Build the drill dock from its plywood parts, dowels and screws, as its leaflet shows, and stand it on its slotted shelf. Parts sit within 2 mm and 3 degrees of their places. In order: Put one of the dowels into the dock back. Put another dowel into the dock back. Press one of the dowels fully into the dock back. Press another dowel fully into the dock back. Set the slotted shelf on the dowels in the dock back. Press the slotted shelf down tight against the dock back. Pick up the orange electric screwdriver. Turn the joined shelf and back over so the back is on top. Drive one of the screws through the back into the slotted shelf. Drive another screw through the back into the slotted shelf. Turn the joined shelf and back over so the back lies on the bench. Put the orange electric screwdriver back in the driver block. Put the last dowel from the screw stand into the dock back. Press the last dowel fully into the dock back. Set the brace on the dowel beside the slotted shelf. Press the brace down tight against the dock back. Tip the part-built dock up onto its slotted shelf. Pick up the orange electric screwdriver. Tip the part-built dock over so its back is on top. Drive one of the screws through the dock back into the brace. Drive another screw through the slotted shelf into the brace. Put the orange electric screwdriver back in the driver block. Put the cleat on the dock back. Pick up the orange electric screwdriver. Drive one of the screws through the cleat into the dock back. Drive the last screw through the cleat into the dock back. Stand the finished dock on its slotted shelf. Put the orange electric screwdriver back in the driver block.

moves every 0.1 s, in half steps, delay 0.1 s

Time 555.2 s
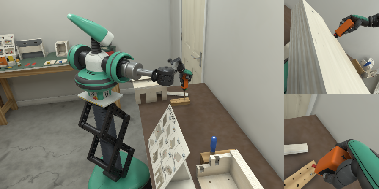C528 R565687645495600508586501551036t515522624i524573625m506573625r490543556l478542551e521629548 L499711672509505401400502491013t513470624i522442625m503442624r487443621l471445609e394686694

hold
Lm502509496
hold
hold
R501488498
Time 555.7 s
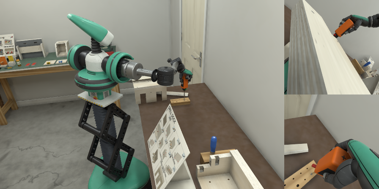C528 R565687645495600508586501551036t515522624i524573625m506573625r490543556l478542551e521629548 L499711672509505401400502491013t513470624i522442625m504442625r487443621l471445609e394686694

R501472498
R500456500
R498450499
R498452499
R500458500
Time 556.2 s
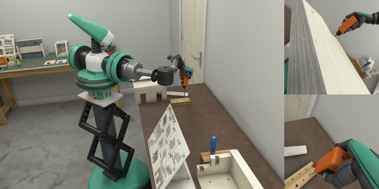C528 R565680645495600507586501551036t515522624i524573625m506573625r490543556l478542551e521628547 L499711672509505401400502491013t513470624i522442625m504442625r487443621l471445609e394686694

R500476500
R500490500
hold
hold
R483482503500504500500
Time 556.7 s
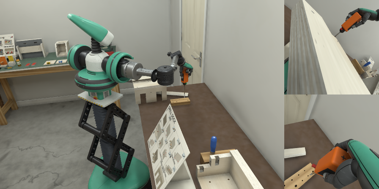C528 R565674645495600507586501551036t515522624i524573625m506573625r490543556l478542551e521627547 L499711672509505401400502491013t513470624i522442625m504442625r487443621l471445609e394686694

R465464510500510500500
R446446517501514498500
R434434520500518500500
R425428525500518500500
R421428530500514500500e521486540 Le498500504
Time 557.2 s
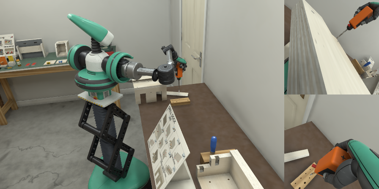C528 R552663649496600508591501541036t515522624i524573625m506573625r490543556l478542551e522627549 L499711672509505401400502491013t513470624i522442625m504442625r487443621l471445609e394686694

R415434532500508500500e522482548
R413438537499502502500e523480555
R411448541499494502500e523480561
R409452546499486502500e521476565
R407460550499478502500
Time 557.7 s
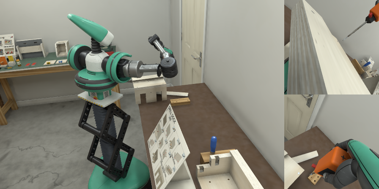C528 R529647658496600508592501539036t515522624i524573625m506573625r490543556l478542551e528622562 L499711672509504401400502491013t513470624i522442625m504442625r487443621l471445609e394686694

R408464553500474500500
R410468553500472500500
R409470555499470502500
R410470558501468503500
R412472559502468501500
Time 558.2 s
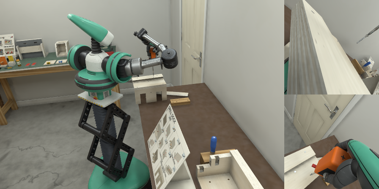C528 R504639672494600506579501561036t515522624i524573625m506573625r490543556l478542551e531616582 L499711672509505401400502491013t513470624i522442625m504442625r487443621l471445609e394686694

R415474562500470500500e491476582
R416476565500470500500e484474583
R418480568502468501500e479480580
R424488566502470501500t503533488i497484496e478486571
R439512551502476501500
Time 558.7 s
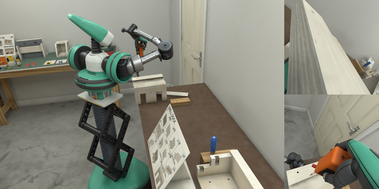C528 R481633690492600504558502581036t515522624i524573625m506573625r490543556l478542551e527610605 L499711672509504401400502491013t513470624i522442625m504442625r487443621l471445609e394686694

R457534536502484501500
R479542517501492503500 Lt503464484i499516494m500510495l503505498
R495536502
R500520496
Li497514495m501509496
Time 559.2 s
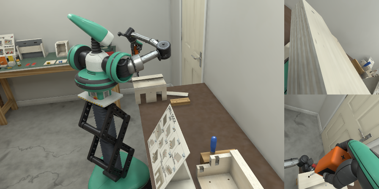C528 R474642696491600503549502587036t515522624i523573625m505573625r490543556l478542551e525612614 L499711672509504401400502491013t513470624i523443625m503443624r487443621l472445609e394686694

hold
hold
R499506497 Li498516493l501504499
R500512496
R499514493
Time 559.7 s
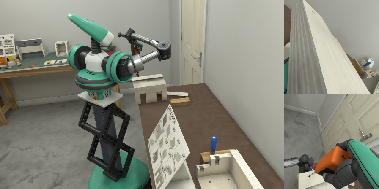C528 R474643696491600503550502587036t515522624i523573625m505573625r490543556l478542551e525613613 L499711672509504401400502491013t513470624i521442626m503442625r487443621l472445609e394686694

R498510495502498501500
R497506497
hold
hold
hold
R501502498
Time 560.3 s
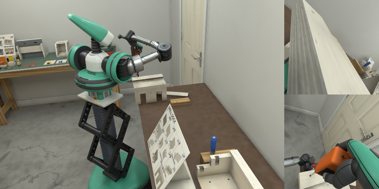C528 R473646695490599504549501587036t515522624i523573625m505573625r490543556l478542551e526615612 L499711672509504401400502491013t513470624i521442625m503442625r487443621l471445609e394686694

R502508496
R501510498
R499510497
R499510497
R498510499
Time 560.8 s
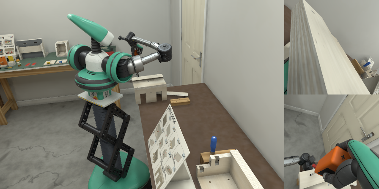C528 R474648695490599504549501587036t515522624i523573625m505573625r490543556l478542551e526616612 L499711672509504401400502491013t513470624i521442625m503442625r487443621l471445609e394686694

hold
hold
hold
R498502499501500498500
R497506501 Li500517493r501504498l501505498
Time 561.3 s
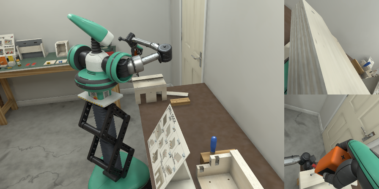C528 R474650695490599504549501587036t515522624i523573625m505573625r490543556l478542551e526617612 L499711672509504401400502491013t513470624i521442625m503442625r487443621l471445609e394686694

hold
R498498499
Li497514495
hold
hold
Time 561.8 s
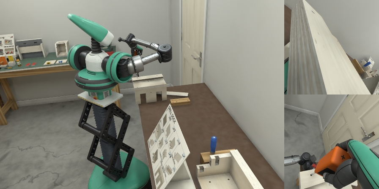C528 R473651695491600504549501587036t515522624i523573625m505573625r490543556l478542551e526617612 L499711672509504401400502491013t513470624i523442626m503442625r487443621l471445609e394686694

Li498515494r500503499
hold
R501498498
hold
hold
hold
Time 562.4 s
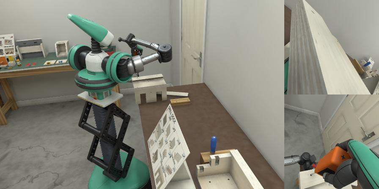C528 R474651695491600504549501587036t515522624i523573625m505573625r490543556l478542551e526617612 L499711672509504401400502491013t513470624i522442626m503442625r487442621l471445609e394686694

R497502501t501533488
R495508502498500499500
R495512502497500497500
R494514504497500497500
R494514504496500498500
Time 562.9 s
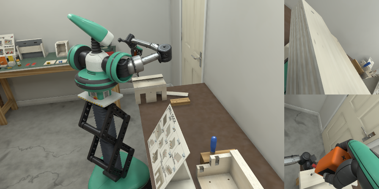C528 R473652696492600503549501587036t514522624i523573625m505573625r490543556l478542551e526617613 L499711673509504401400502491013t513470624i523442626m503442625r487442621l471445609e395686694

R494516504495500498500
R493518501t503534489i499485497
R493518501496500498500
hold
Rt505534488i499487497
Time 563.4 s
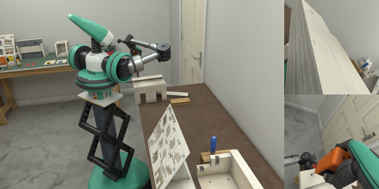C528 R472654698494600501549502587036t512522624i523572625m506573625r490543556l478542551e525617616 L499712673509501400400502491013t513470624i523442626m503442625r487442621l471445609e395686693

R498512495
R498512495t507535488
hold
R498512495
hold
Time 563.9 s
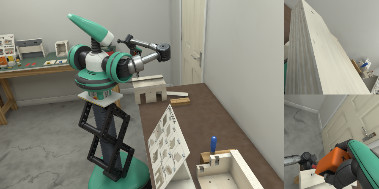C528 R472654698494600501549502587036t512521624i524571625m506573625r490543556l478542551e524617617 L499711672508500400400502492013t513470624i523442626m503442625r487442621l471445609e396686693

hold
R500512496
Rt507535488i498487497
R498512495
hold
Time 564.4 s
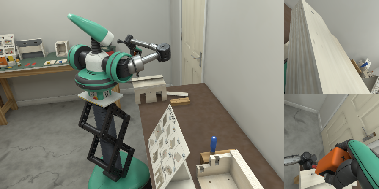C528 R472655698494600501549502587036t513521624i523572625m506573625r490543556l478542551e524617617 L499711672508500400400502492013t513470624i523442626m503442625r487442621l471445609e396686693

R497512497
hold
hold
R498512495
hold
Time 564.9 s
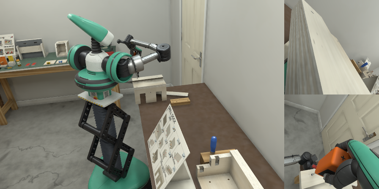C528 R472655698494600501549502587036t513521624i523572625m506573625r490543556l478542551e524617617 L499711672508500400400502492013t513470624i523442626m503442625r487442621l471445609e396686693

R500512496498502499500t507535488
R500512496
R498512495 Lt502464484i498516493m502510495l502505499
hold
R498512495
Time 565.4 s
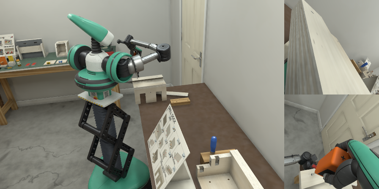C528 R472655698494600501549502587036t514521624i523572625m506572625r490543556l478542551e524617617 L499712672508500400400502492013t513470624i523443626m503442625r487442621l471445609e396686693

Li497515494
hold
R500512496
hold
hold
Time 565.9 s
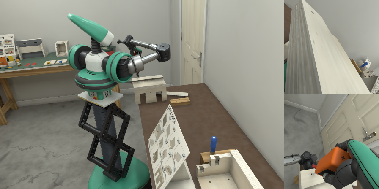C528 R472655698494600501549502587036t514521624i523572625m506572625r490543556l478542551e524617617 L499712672508500400400502492013t513470624i522443626m504442625r487442621l472444609e396686693

R498512495
Rt508535488
hold
hold
R499514497
